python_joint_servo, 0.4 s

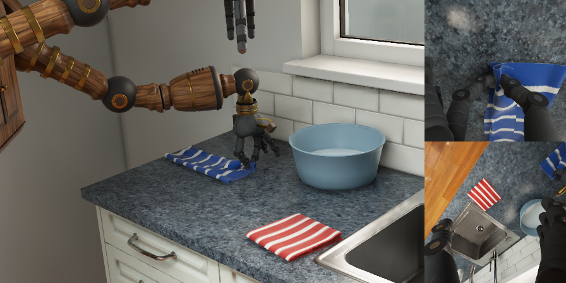R joints 101 -23 15 4 -115 -66, 686 31 445, 0 0 -100, 0 100 0, 126, tips 0 -75 145, 23 74 147, 0 74 147, -23 74 147. L joints 48 13 45 9 -94 35, 690 375 25, 0 0 -100, -72 -70 0, 0, tips 0 12 146, 23 -90 139, 0 -5 148, -23 -90 139. Torso joints 870. Camera 682 -1374 718, -5 94 -34, 100 3 -8
right.servo_j([1.757, -0.394, 0.261, 0.078, -2.002, -1.151])
right.gripper.move(0.126)
right.move_thumb(0.000, -0.075, 0.145)
right.move_index(0.023, 0.074, 0.147)
right.move_middle(0.000, 0.074, 0.147)
right.move_ring(-0.023, 0.074, 0.147)
left.servo_j([0.844, 0.226, 0.791, 0.154, -1.648, 0.611])
left.gripper.move(0.000)
left.move_thumb(0.000, 0.012, 0.146)
left.move_index(0.023, -0.090, 0.139)
left.move_middle(0.000, -0.005, 0.148)
left.move_ring(-0.023, -0.090, 0.139)
torso.move(0.870)

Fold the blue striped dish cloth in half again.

right.servo_j([1.755, -0.394, 0.263, 0.078, -2.004, -1.151])
left.servo_j([0.862, 0.227, 0.760, 0.151, -1.634, 0.605])
left.gripper.move(0.014)
left.move_thumb(0.000, 0.020, 0.145)
left.move_index(0.023, -0.101, 0.130)
left.move_middle(0.000, -0.019, 0.147)
left.move_ring(-0.023, -0.101, 0.130)
